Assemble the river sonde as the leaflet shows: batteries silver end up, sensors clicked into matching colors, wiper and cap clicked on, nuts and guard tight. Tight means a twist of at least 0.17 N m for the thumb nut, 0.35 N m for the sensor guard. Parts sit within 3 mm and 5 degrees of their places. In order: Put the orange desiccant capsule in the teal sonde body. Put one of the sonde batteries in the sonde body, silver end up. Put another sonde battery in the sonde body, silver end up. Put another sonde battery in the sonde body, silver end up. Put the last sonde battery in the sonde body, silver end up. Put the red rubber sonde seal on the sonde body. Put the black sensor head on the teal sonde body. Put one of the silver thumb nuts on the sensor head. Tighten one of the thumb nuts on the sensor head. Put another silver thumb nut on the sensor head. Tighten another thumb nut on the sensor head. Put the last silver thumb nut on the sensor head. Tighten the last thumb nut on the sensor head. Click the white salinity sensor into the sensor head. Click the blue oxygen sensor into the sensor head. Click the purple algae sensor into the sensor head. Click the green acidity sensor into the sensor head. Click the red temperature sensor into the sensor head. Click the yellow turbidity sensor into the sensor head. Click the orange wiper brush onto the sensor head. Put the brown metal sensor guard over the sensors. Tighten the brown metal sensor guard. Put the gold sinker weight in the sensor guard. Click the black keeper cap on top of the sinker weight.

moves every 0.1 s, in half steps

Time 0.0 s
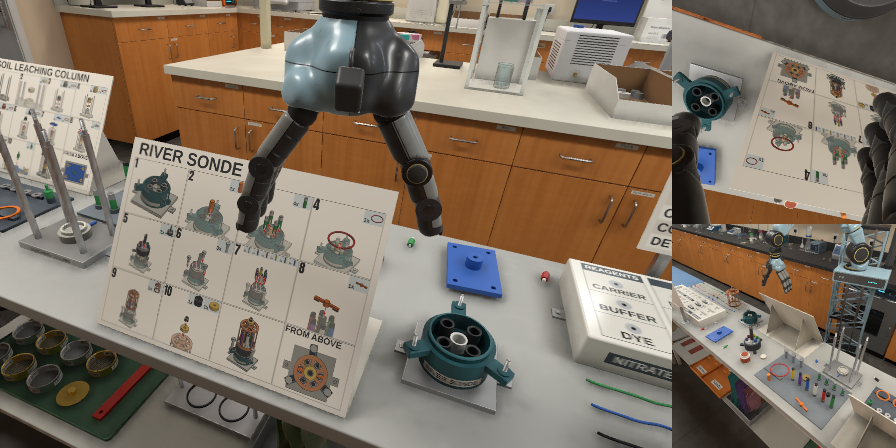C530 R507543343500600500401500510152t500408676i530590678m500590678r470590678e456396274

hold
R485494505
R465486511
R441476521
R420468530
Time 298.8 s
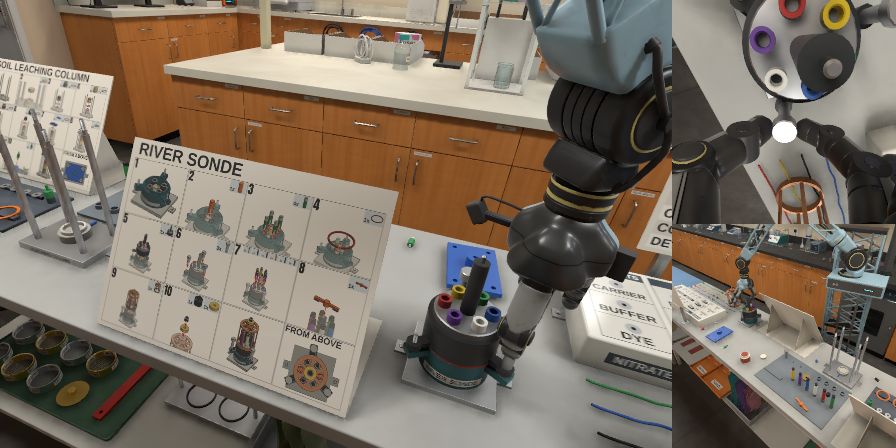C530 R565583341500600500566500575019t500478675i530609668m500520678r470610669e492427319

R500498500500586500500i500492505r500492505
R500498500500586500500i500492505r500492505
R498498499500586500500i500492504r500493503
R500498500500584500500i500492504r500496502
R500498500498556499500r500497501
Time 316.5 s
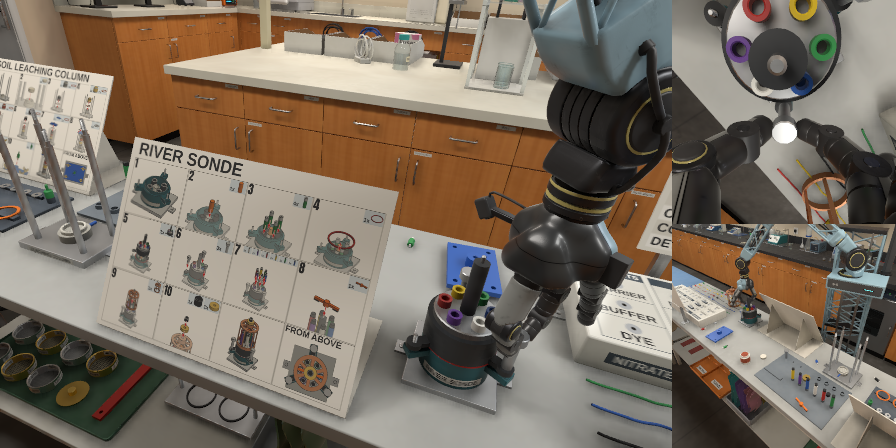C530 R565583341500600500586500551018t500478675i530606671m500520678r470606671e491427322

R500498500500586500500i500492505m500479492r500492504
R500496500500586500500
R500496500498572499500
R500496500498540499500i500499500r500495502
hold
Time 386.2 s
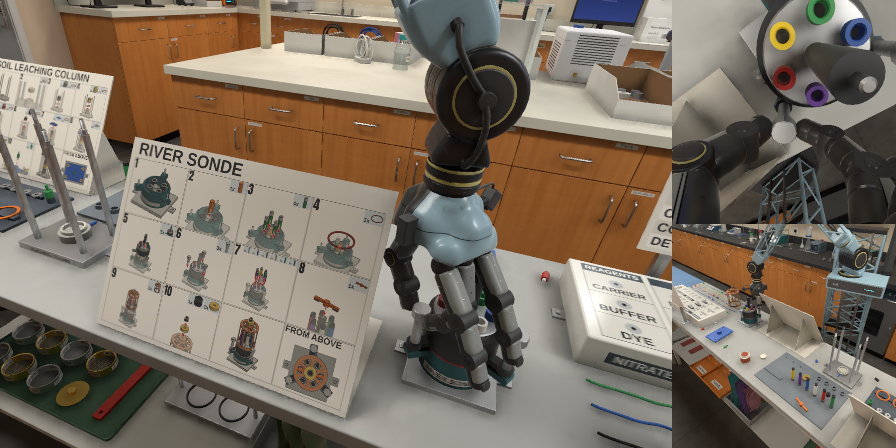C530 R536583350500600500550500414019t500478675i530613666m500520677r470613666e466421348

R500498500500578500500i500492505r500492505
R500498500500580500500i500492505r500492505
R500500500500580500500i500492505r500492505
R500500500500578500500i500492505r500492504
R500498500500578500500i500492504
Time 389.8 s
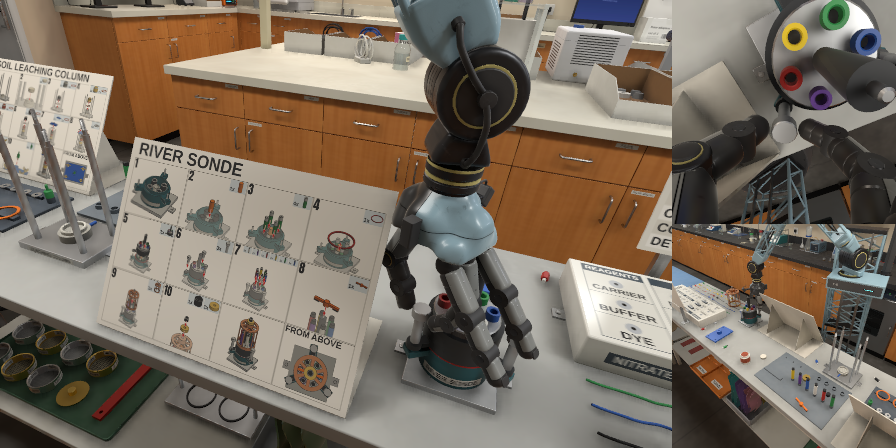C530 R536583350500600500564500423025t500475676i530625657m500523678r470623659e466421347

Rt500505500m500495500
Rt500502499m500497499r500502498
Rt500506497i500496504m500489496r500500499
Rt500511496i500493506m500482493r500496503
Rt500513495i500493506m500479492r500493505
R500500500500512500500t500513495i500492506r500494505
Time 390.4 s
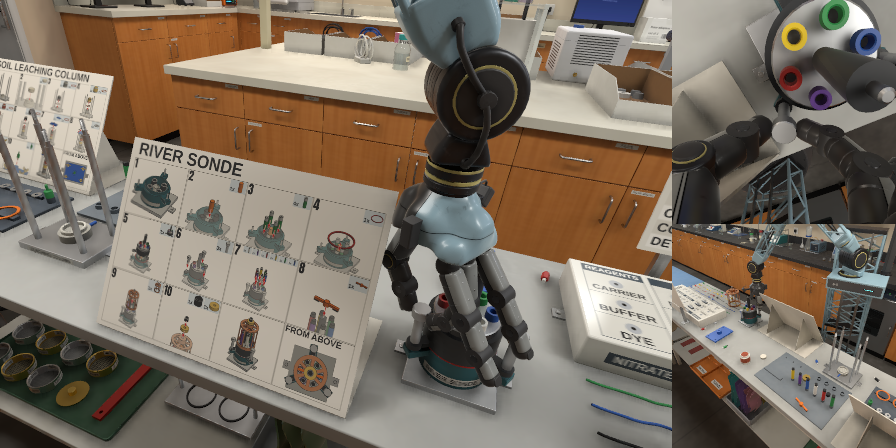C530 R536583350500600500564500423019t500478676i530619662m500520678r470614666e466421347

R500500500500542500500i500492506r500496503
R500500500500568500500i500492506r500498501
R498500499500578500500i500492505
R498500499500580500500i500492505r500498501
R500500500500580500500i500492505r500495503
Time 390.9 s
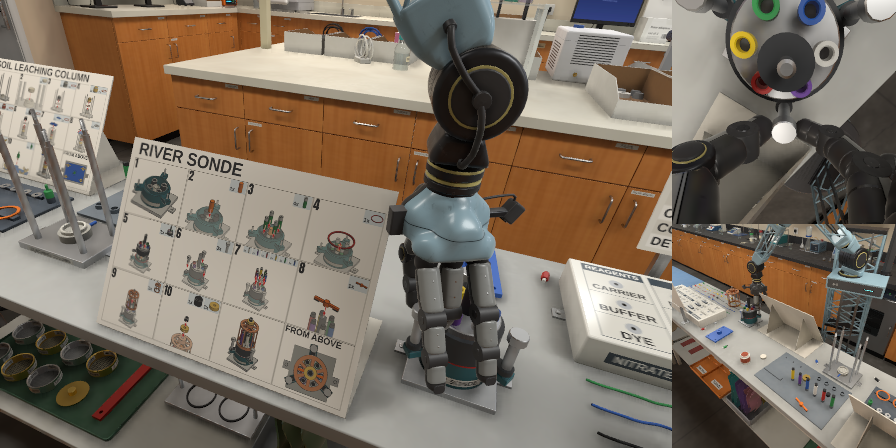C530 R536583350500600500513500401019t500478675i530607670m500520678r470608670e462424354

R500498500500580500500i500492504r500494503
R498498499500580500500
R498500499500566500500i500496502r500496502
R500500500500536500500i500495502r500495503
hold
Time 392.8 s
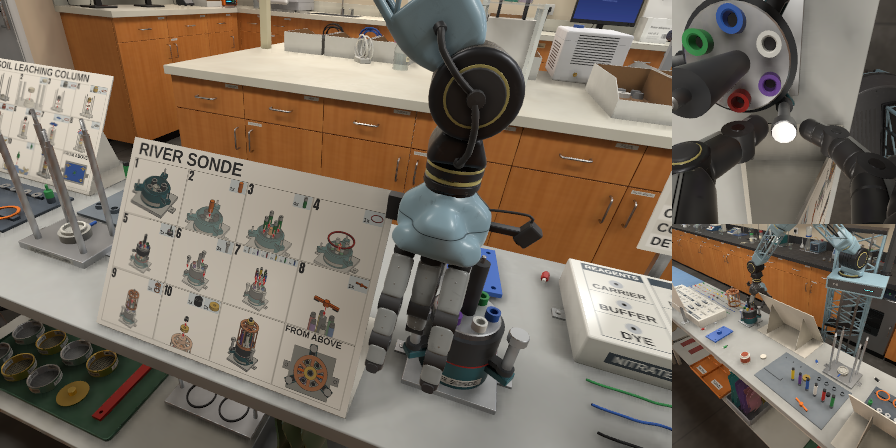C530 R536583350500600500469500405029t500473676i530615665m500525678r470616664e459428361

R500500500500408500500t500499500i500511492r500508493
R500498500500400500500i500507495r500505495
R499500502500398500500r500505496
R500498500500396500500r500503497
R501500498500418500500i500501499r500503497
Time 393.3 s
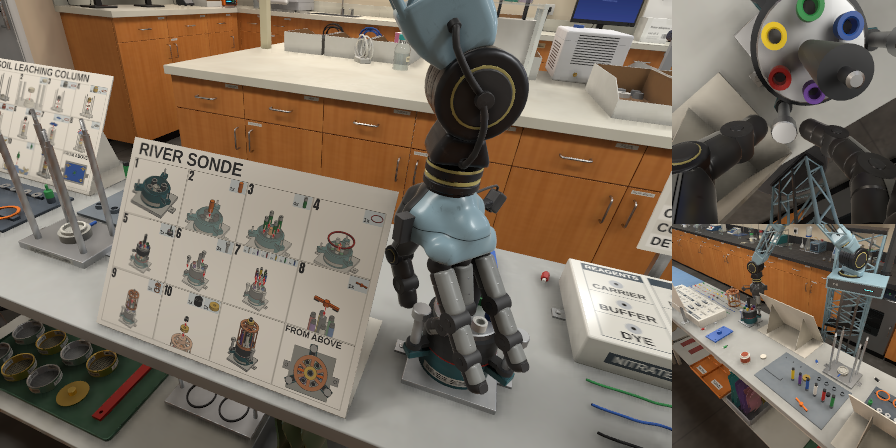C530 R536583350500600499556500417030t500472676i530623659m500525678r470619662e465422350

R500498500502458501500i500502498r500505496
Rr500505496
Ri500503497
Rr500504496
Rt500504500i500502498m500497500
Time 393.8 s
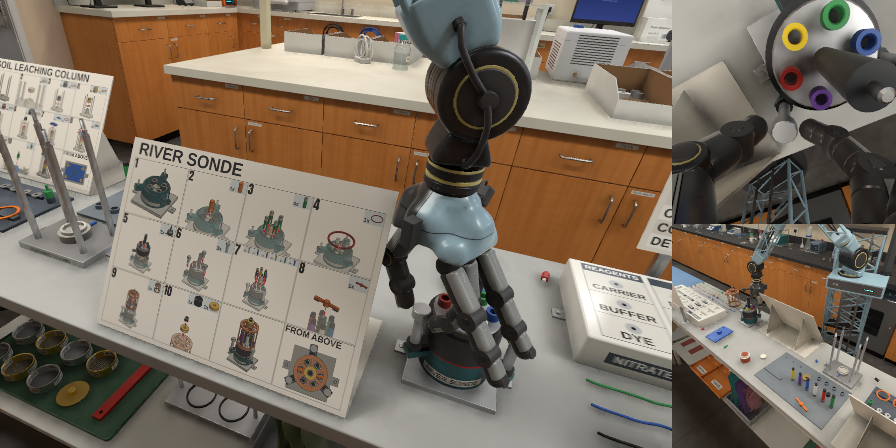C530 R536583350500600500564500424029t500472676i530622659m500525678r470623658e467421347

Rt500507500m500495500
Rt500505500m500495500r500501499
Rt500505500i500503497m500495500
Rt500502499m500496499
Rt500507497i500501499m500489496r500495504
Rt500512495i500497503m500481492r500493506
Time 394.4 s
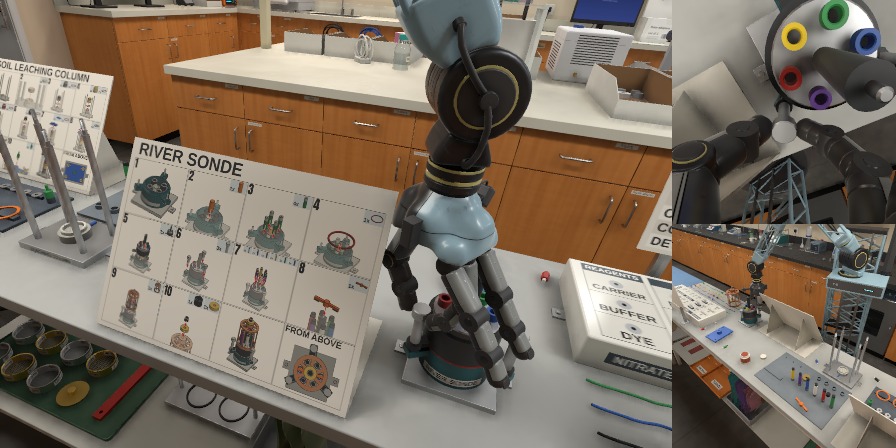C530 R536583350500600500564500423020t500477676i530621661m500521678r470624658e467421347

Rt500513495i500493505m500480492r500492506
R500500500500518500500t500513495i500492506m500480492r500492506
R500500500500548500500i500492506r500492506
R500500500498570499500i500492505r500492505
R498500499498580499500i500493504r500492505
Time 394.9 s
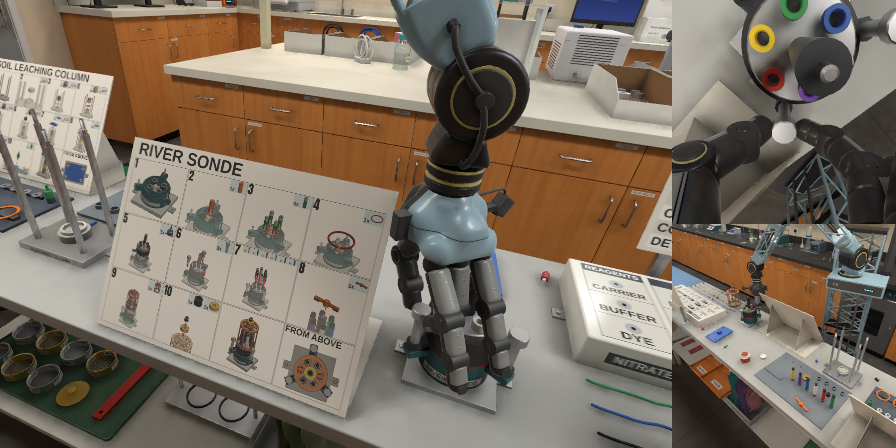C530 R536583350500600500532500405018t500478675i530608670m500520678r470610668e464423351

R498500499500580500500r500492505
R500500500500580500500i500494503r500492505
R500498500500580500500i500493504r500492504
R498500499500578500500i500493504r500491504
R498500499500560500500
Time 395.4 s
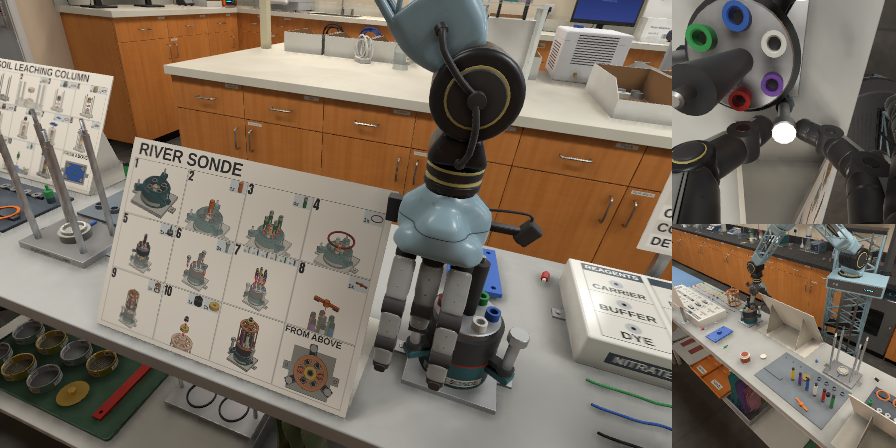C530 R536583350500600500461500408018t500478675i530599675m500520678r470597675e459428360

R500498500500530500500
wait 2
Rt500510497m500485495
Rt500503499m500495498
R498500499t500499500m500501500
hold
Rt500499500
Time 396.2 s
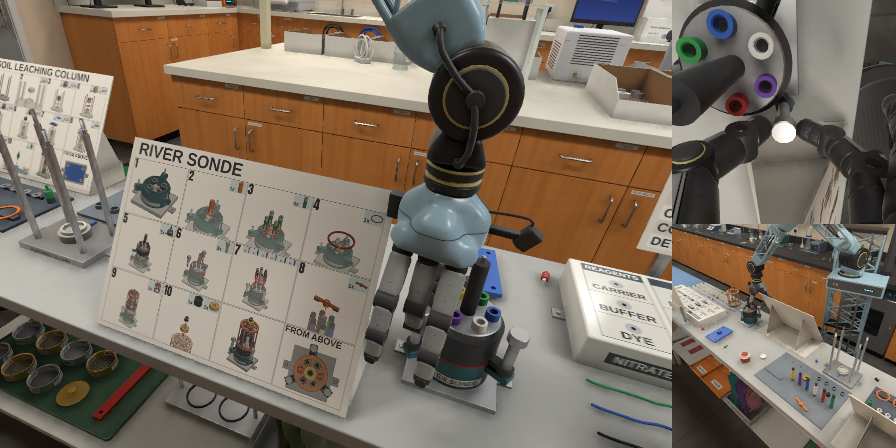C530 R536583350500600500455500411023t500476676i530597676m500522678r470595675e458429362

Rm500501500
R500500500t500497500i500502499m500503500r500502499
Rm500504500
Rm500502500
Ri500513492m500501500r500513493
R500500500500494500500t500499500i500516490r500516491
R500500500500462500500i500516489r500520488
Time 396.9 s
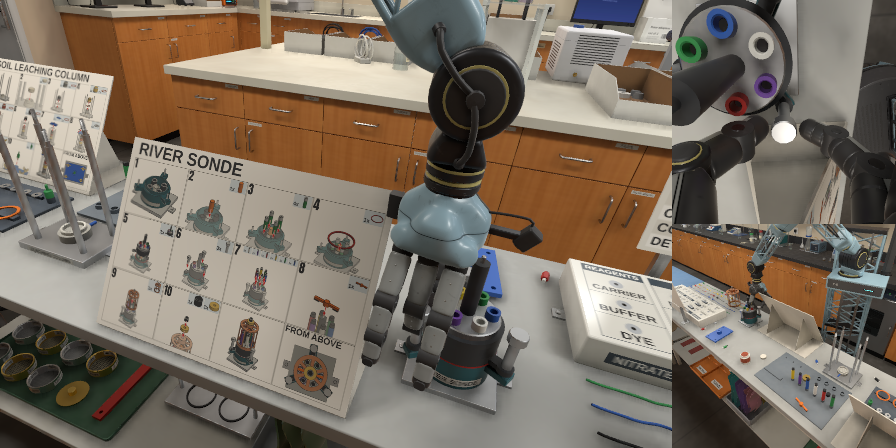C530 R536583350500600500456500410028t500473676i530609669m500525678r470607670e458429362

R500500500500426500500i500514489r500512492
R500498500500406500500i500510492m500501500r500510492
R500498500500400500500i500507495r500507494
R500498500500396500500
R500498500500396500500i500501499r500503498
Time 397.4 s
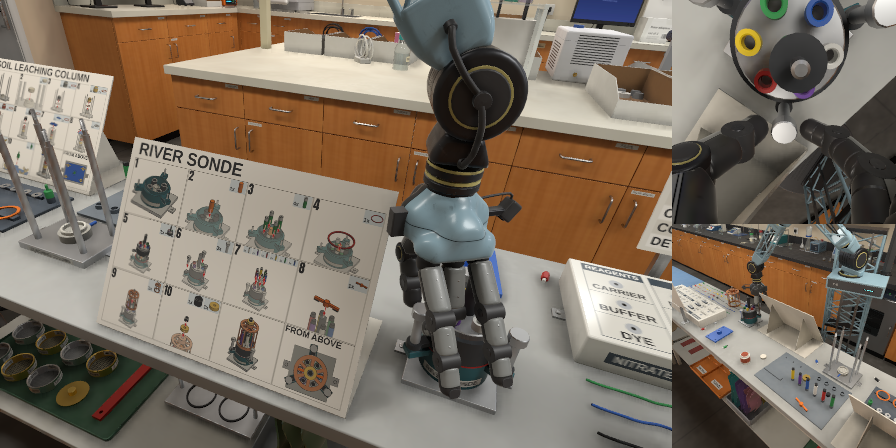C530 R536583350500600500526500403029t500473676i530624658m500526678r470623658e464423351

R500500500500426500500
R497500501502468501500
Ri500501499
hold
Rt500501500m500499500
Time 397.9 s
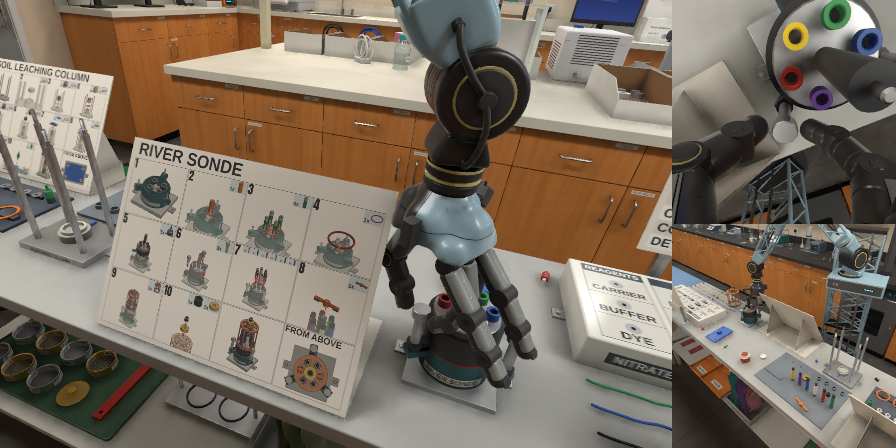C530 R536583350500600500564500423030t500473676i530624657m500526678r470625657e467421347

R500500500t500504500m500496500
R500500500500500500500t500505500m500492500
Rt500505500m500495500
Rt500505500m500499500
Rt500501500m500496499
R500500500t500506498i500496504m500488496r500498502
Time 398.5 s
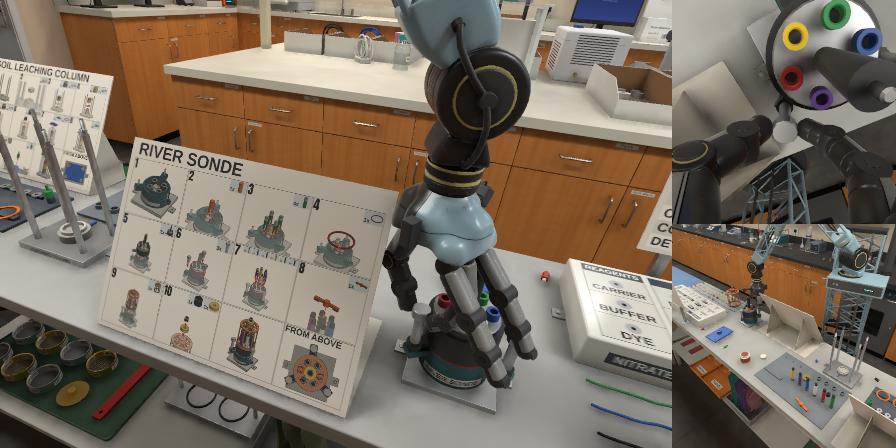C530 R536583350500600500564500423021t500477676i530625657m500522679r470625657e467421347

Rt500510495i500493506m500480492r500494505
Rt500513495i500493506m500478491r500491507
R500500500500524500500t500513495i500492506m500478491r500492506
R500498500500554500500i500492506r500492506
R500498500500574500500i500492506r500492505
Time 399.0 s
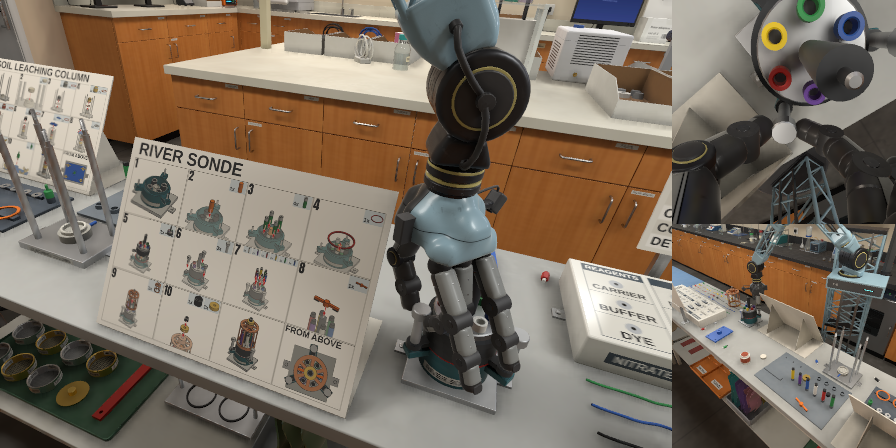C530 R536583350499600500543500410018t500478675i530613666m500520678r470613666e465422349

R500498500500580500500i500492505r500492505
R500498500498580499500i500492505r500492505
R499498502498580499500i500493504m500479492r500492505
R500498500500580500500i500493504r500492505
R500498500500578500500i500494503r500493504
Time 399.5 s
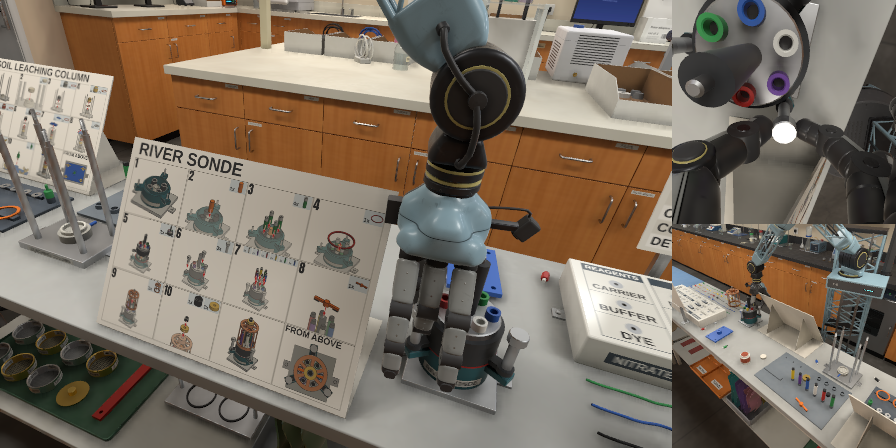C530 R536583350499600500471500404018t500478675i530602673m500520678r470600674e460427359

R500498500500556500500
Ri500496502r500498501
R500500500501504498500
Ri500496501r500499500
hold
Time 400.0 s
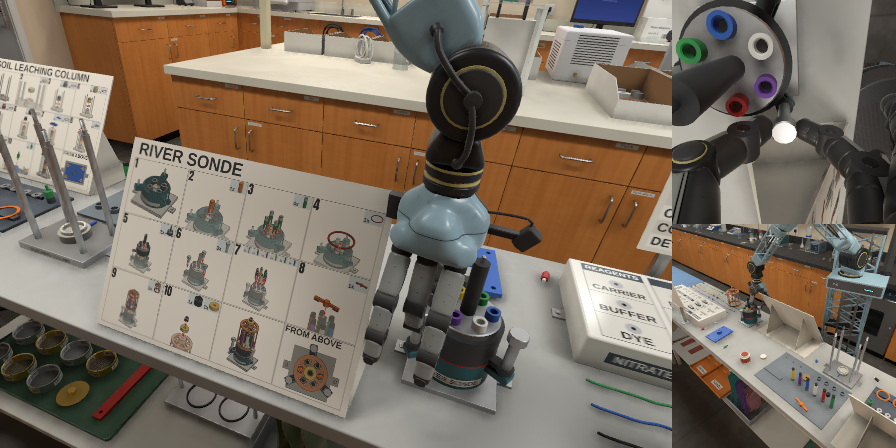C530 R536583350500600500454500411018t500478675i530595676m500520678r470597676e458429362

Rt500511496m500481493r500499500
Rt500505498i500501500m500491497
Rt500499500i500502500m500500501r500501500
Rm500501500
Rt500499500
Rt500499500m500500499
R498500499t500498500m500501500
Rt500496500m500503500
Rm500504500
Rt500498500i500509495m500503500r500509495
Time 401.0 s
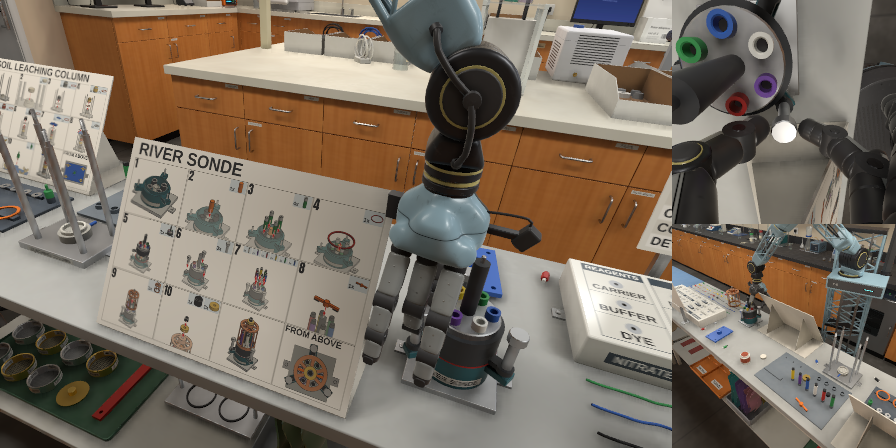C530 R536583350500600500455501411028t500473676i530597676m500525679r470597676e458429362

Ri500517490r500516491
R500500500499472502500i500520487r500516490
R500500500499434502500i500516489r500512491
R501498498500408500500i500511491r500506495
R501498498501400498500i500507494r500507494
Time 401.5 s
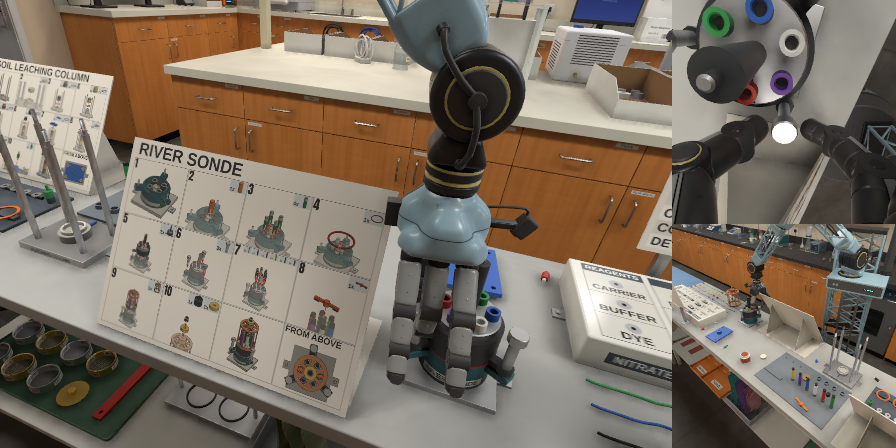C530 R536583350500600500493500400030t500473676i530620661m500526679r470613667e461426357

R498498499500398500500t500499500m500499499
R499498502500396500500i500503498r500506495
R500500500500414500500
R500500500500454500500
R500500500r500506495
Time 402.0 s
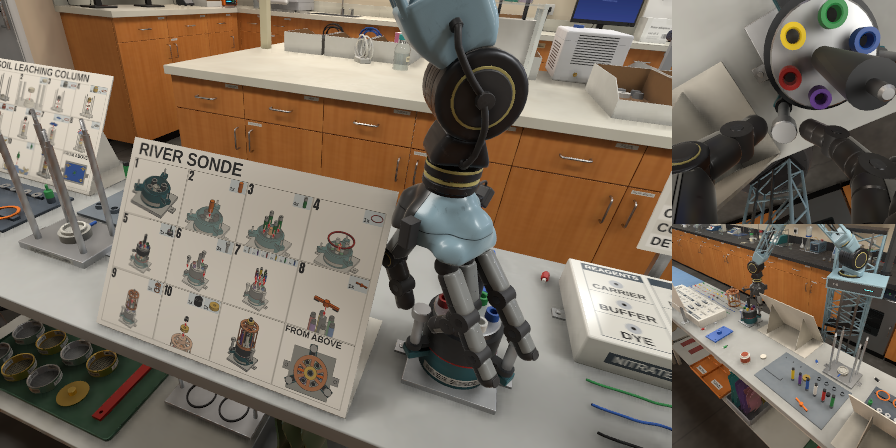C530 R536583350500600500564500423030t500472676i530625657m500525678r470615665e466421347

hold
hold
Rt500503500m500498500r500508493
Rt500507500m500494500
Rm500491500
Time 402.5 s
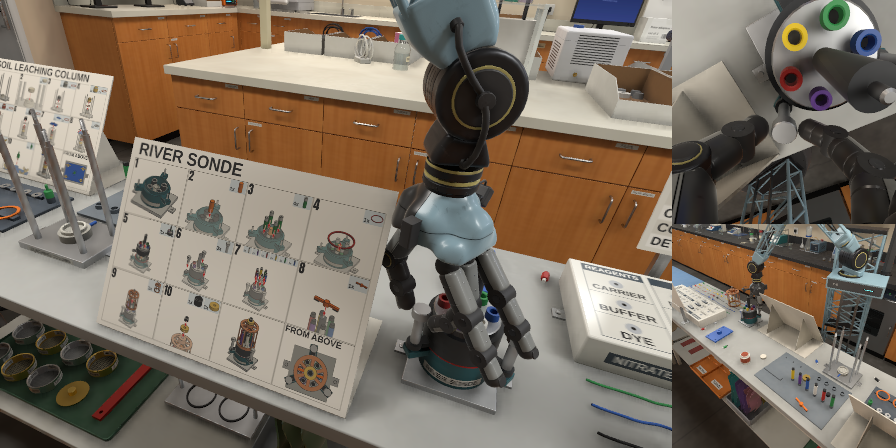C530 R536583350500600500565500424025t500475676i530625657m500523678r470621660e466421347

Rt500505500m500496500
Rt500502499
Rt500507497i500497502m500490496r500499500
Rt500512495i500493506m500482492r500496504
Rt500513495i500493506m500480492r500493506
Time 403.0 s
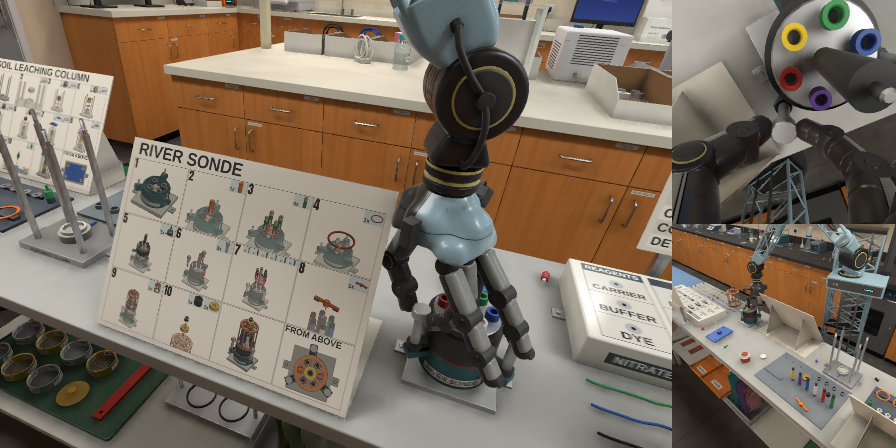C530 R536583350500600500564500423019t500478675i530620661m500520678r470618663e466421347

R498498499500514500500t500513495i500492506m500480492r500493505
R498498499500546500500i500492506r500493505
R500498500500570500500i500492506r500493505
R500498500500580500500i500492505r500492505
R500498500500580500500i500492505r500494504
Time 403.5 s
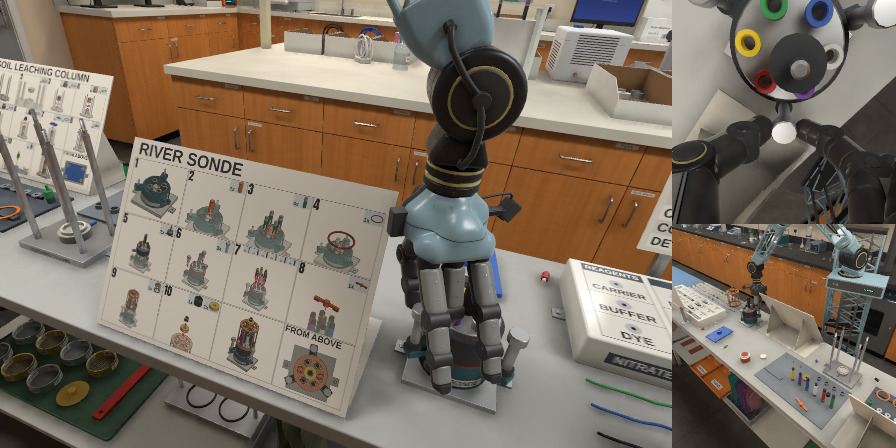C530 R536583350500600500526500403019t500478675i530609669m500520677r470608670e463424353

R498498499500580500500i500493504
R498498499500578500500i500493504r500497502
R500498500500578500500
R500498500500564500500i500496502r500499500
R500498500501534498500
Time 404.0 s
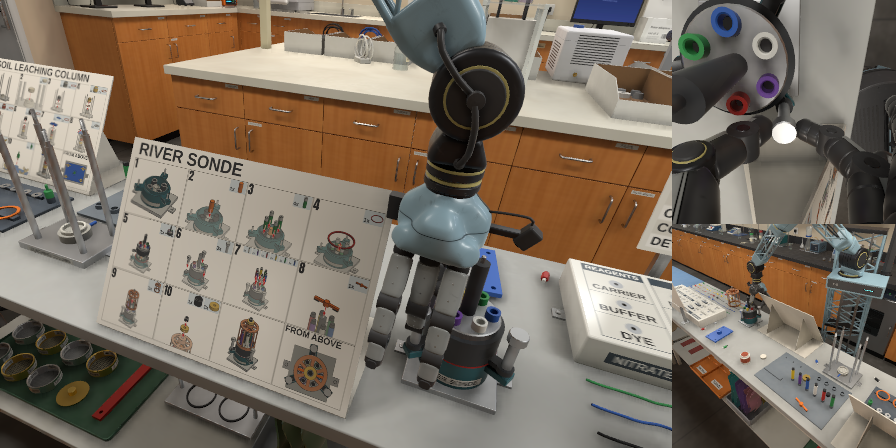C530 R536583350500600500456500410019t500478675i530599675m500520677r470603673e458429362

R498498499500510500500i500497501r500499500
Rr500497502
Ri500497501r500496502
Rt500507498i500499500m500489496r500498501
Rt500501500i500501500m500499500r500502499
Rt500499500i500502499m500501500
R500500500
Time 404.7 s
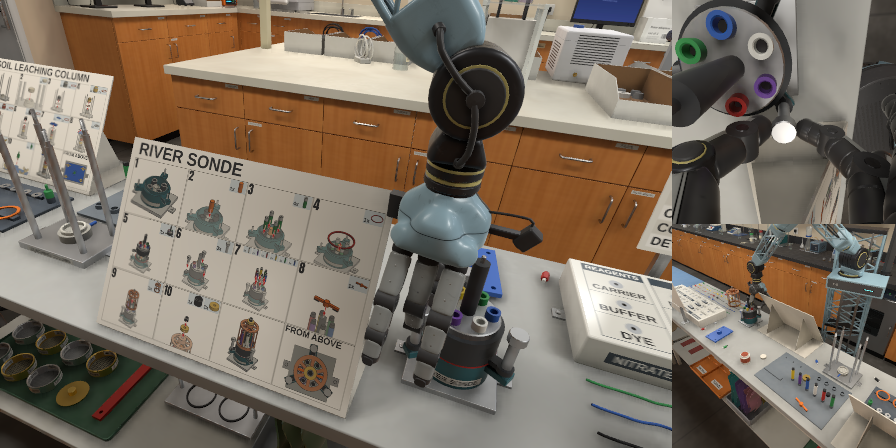C530 R536583350500600500455500411022t500476676i530597675m500522678r470602673e458429362

Rt500499499m500500499
Rm500501500
Rt500497500m500503500
hold
Ri500504498r500503498
Ri500514492r500512492
R500500500500482500500i500516490r500516489e501496498
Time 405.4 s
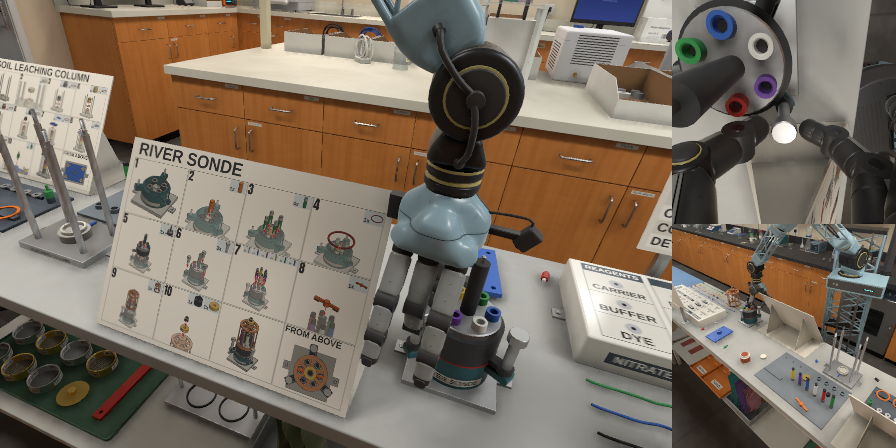C530 R536583350500600500455500411028t500473676i530603672m500525678r470607671e458429362

R500500500500446500500t500499500i500516489r500513490e510486482
R500500500500416500500i500512491r500510492e519476465
R498498499500402500500i500509494m500501500r500507494e523472455
R498498499500398500500i500506496r500505496e524472454
R500500500500396500500i500504497e526476452
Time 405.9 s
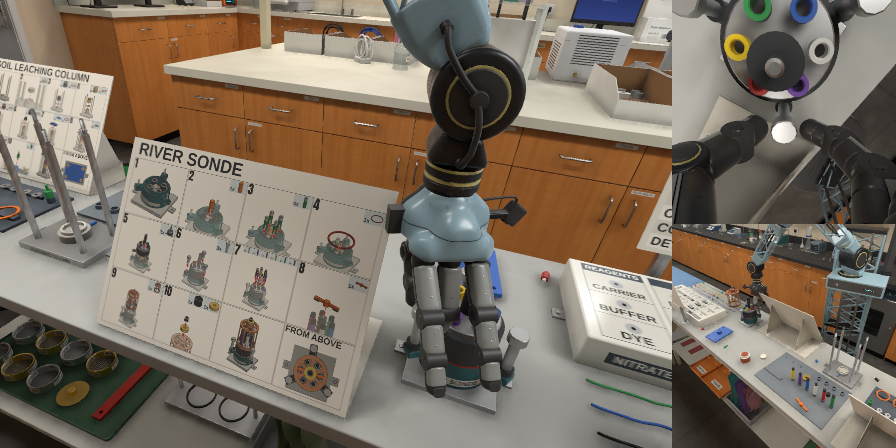C530 R536583350500600499524499403030t500473676i530623659m500525678r470623658e463424354

R500500500502404501500r500501499e526480454
R500498500502442501500e516488472
R500498500500480500500e506494490
Re501498498
hold
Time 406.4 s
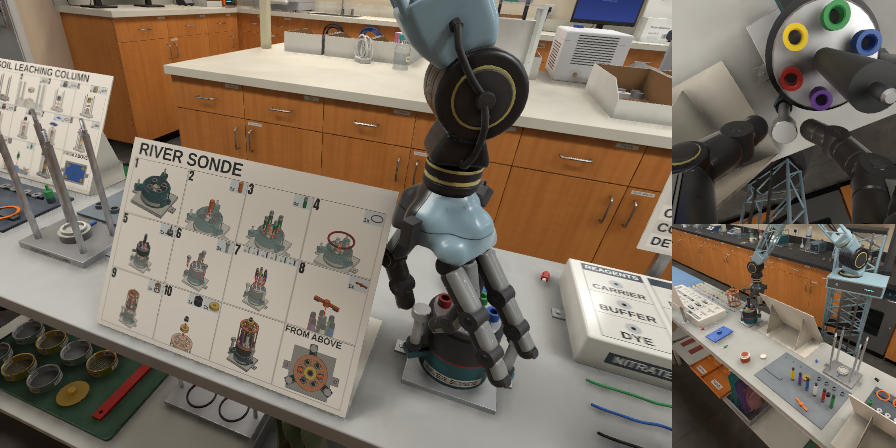C530 R536583350500600500565500424030t500473676i530624657m500526678r470624657e466421348

Rt500501500m500498500
Rt500505500m500495500
Rt500508500m500492500
Rt500504500m500496500
Rt500500499m500499500
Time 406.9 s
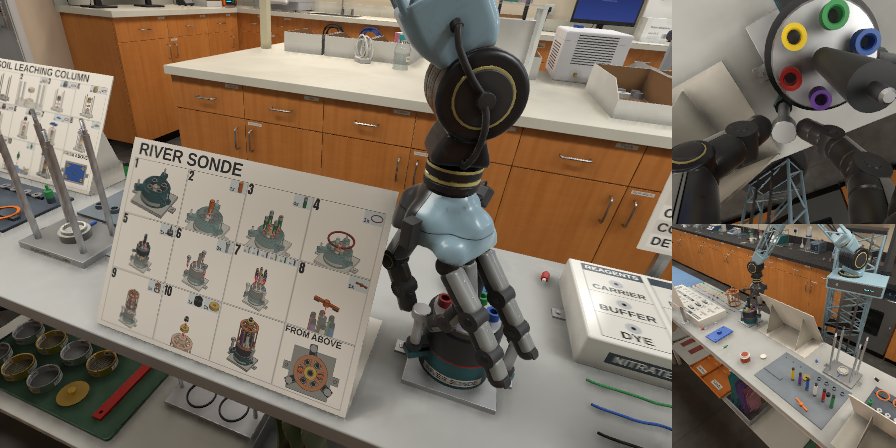C530 R536583350500600500564500423022t500476676i530624657m500522678r470624657e466421348

Rt500505498i500498501m500491497r500497502
Rt500510496i500495505m500484493r500493506
Rt500513496i500493506m500480492r500492506
R498498499500508500500i500492506r500492506
R498498499500536500500t500513496i500492506r500492506
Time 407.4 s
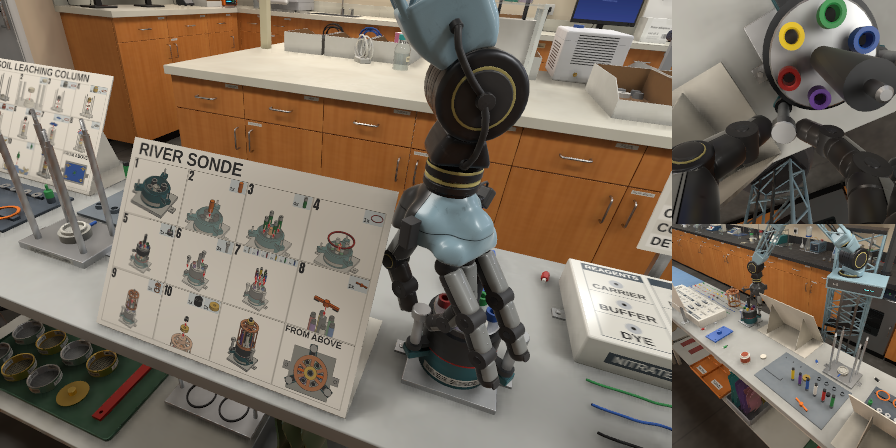C530 R536583350500600500560500420019t500477675i530615665m500520677r470615665e466421348

R498498499500564500500i500492506r500492505
R500498500500578500500i500492505r500492505
R500500500500580500500i500492505r500492505
R500500500500580500500i500493504r500492505
R498498499500578500500i500492504r500492504
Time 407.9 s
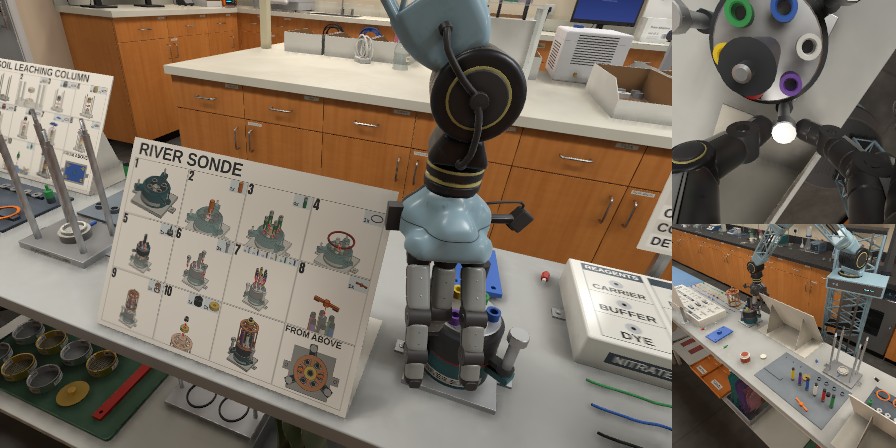C530 R536583350500600500494500400019t500478675i530604672m500520678r470602672e461426357

R498500499500578500500r500491504
R498500499500572500500i500494503
R500498500500544500500i500494502r500496502
hold
hold
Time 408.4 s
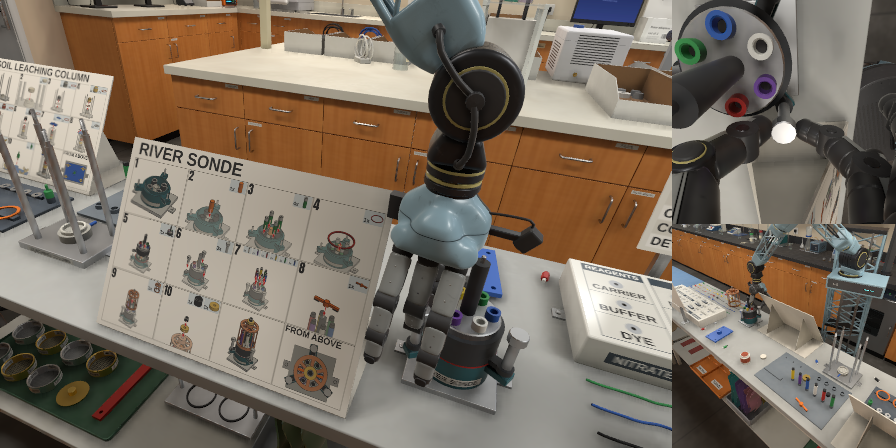C530 R536583350500600501455500411019t500478676i530594676m500520678r470595676e458429362

R498500499498500499500
hold
Rt500509497m500486495
Rt500503499m500496499
Rt500499500m500501500
R500500500
Rt500499500m500501500
hold
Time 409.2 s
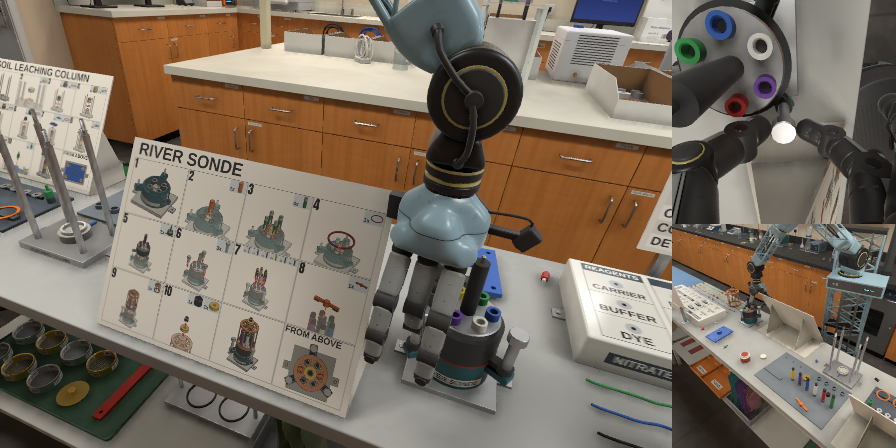C530 R536583350500600500454500411023t500476676i530594676m500522678r470594676e458430363

Rt500497500i500504498m500503500r500504498
hold
Ri500503499
Ri500513493r500513493
R500498500500490500500i500518490r500516491
R500498500500456500500i500516490r500516490
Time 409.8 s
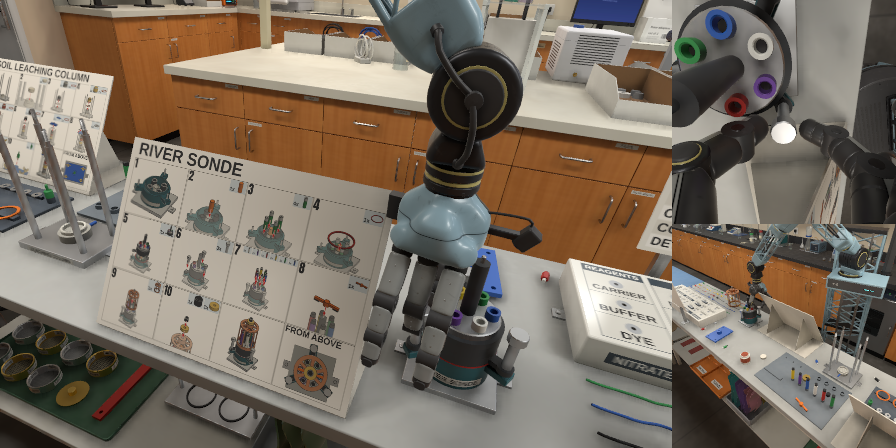C530 R536583350500600500457500410029t500473676i530608669m500525678r470608669e458429363

R500500500500422500500i500512492r500513491
R501500498502404501500i500510493r500511492
R500500500502400501500i500508494m500501500r500508494
R500498500500398500500
R497498501500398500500i500502498r500501499
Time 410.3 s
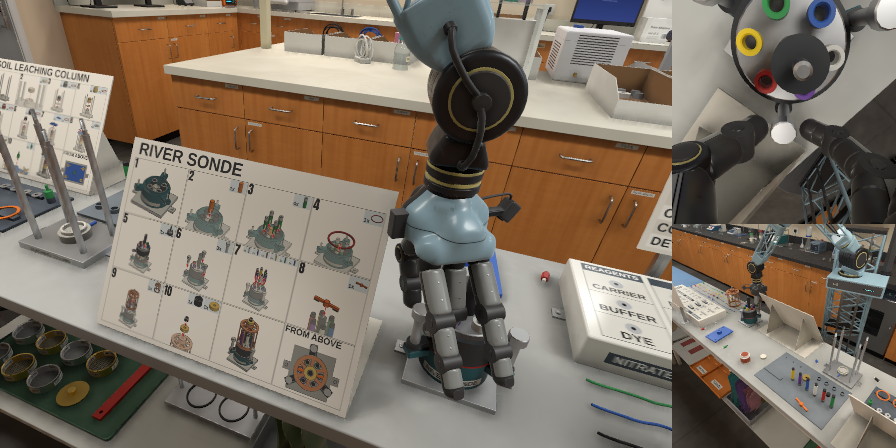C530 R536583350500600500537500407029t500473676i530624658m500525678r470624658e464423352

R500498500500430500500
R501500498500470500500r500501499
hold
R497500501
Rt500501500m500499500r500502498
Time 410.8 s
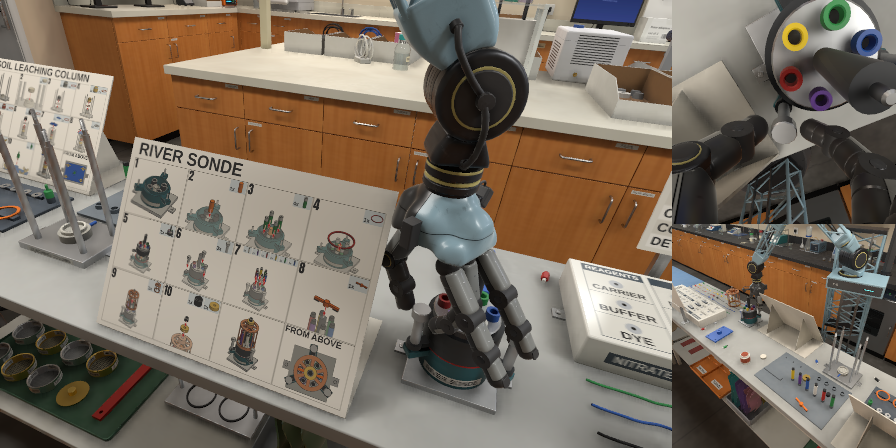C530 R536583350500600500565500424030t500473676i530625657m500526678r470623659e466421348

Rt500505500m500496500
Rm500492500
Rt500505500m500495500
Rt500502500m500499500
Rt500504498i500498502m500494497r500501499
Rt500509496i500493506m500485494r500498502
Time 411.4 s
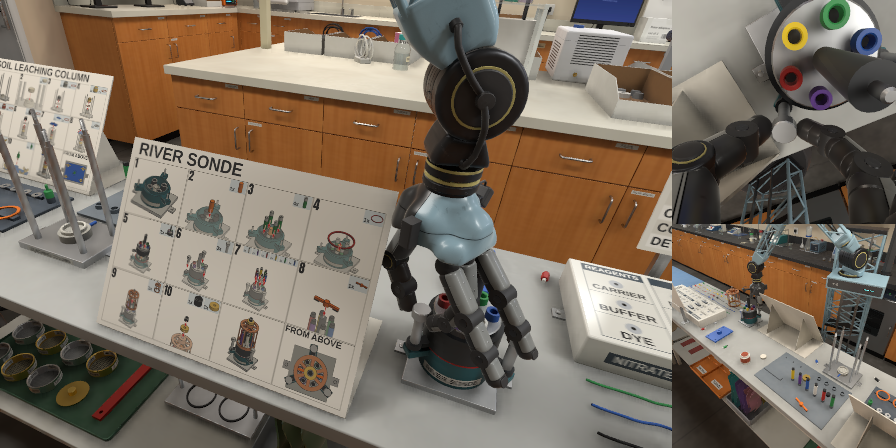C530 R536583350500600500565500424021t500477676i530624658m500521678r470622660e466421348

Rt500513495i500493506m500479492r500494505
R500500500500502500500i500492506r500492506
R500498500500526500500i500492506r500492506
R500498500500558500500i500492506r500494504
R500500500500576500500i500492505r500498501
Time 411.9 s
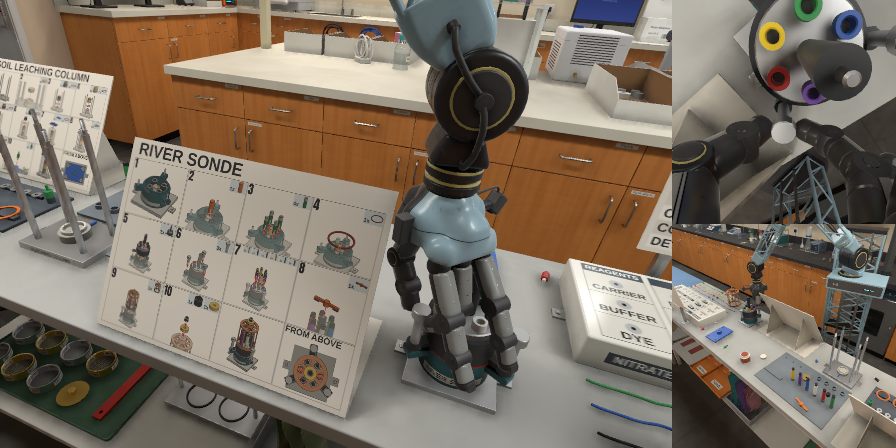C530 R536583350500600500542500409019t500478675i530611668m500520678r470607671e465422350

R499498502500580500500i500492505
R499498502500580500500i500492505r500503498
R500498500500580500500i500492505
R500500500501580498500
R500500500501576498500
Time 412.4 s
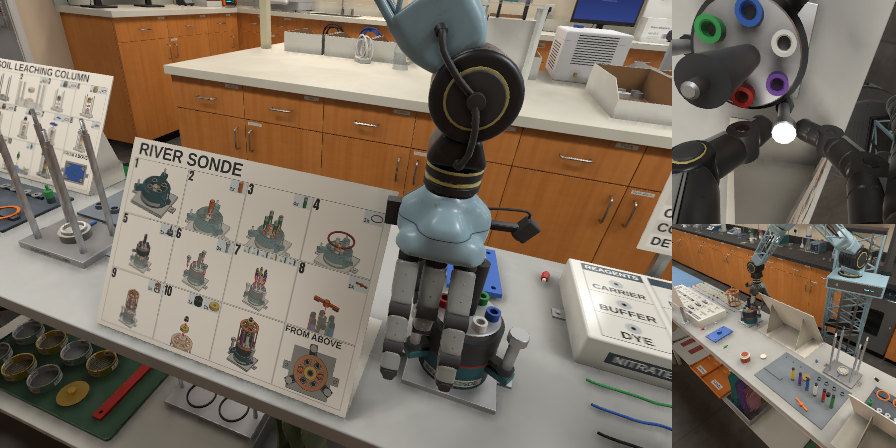C530 R536583350500600500477500403019t500478675i530601674m500520678r470605672e460427360

R500498500500552500500
R500498500500522500500
hold
hold
hold
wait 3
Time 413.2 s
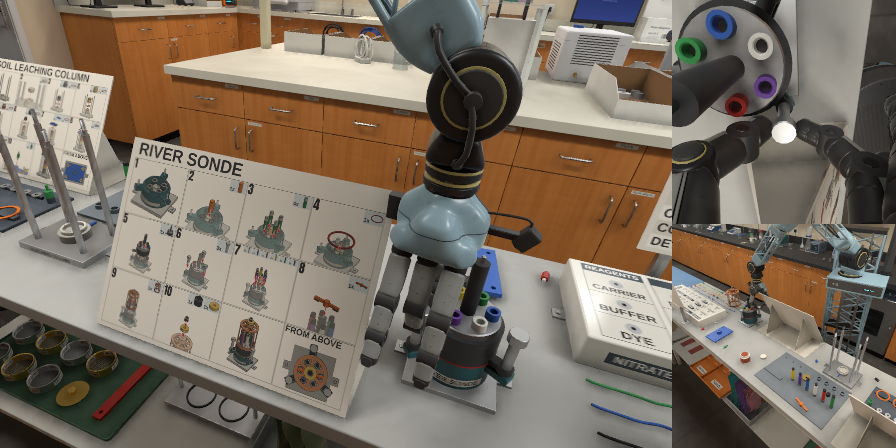C530 R536583350500600500455500411019t500478675i530599675m500520678r470605672e458429363

Rt500508498m500488496r500502499
Rt500501500m500498500r500501500
Rt500499500m500501500
hold
Rt500499499m500500499
Rm500500499
Rt500497500i500502499m500503500r500502499
Rt500497500m500503500
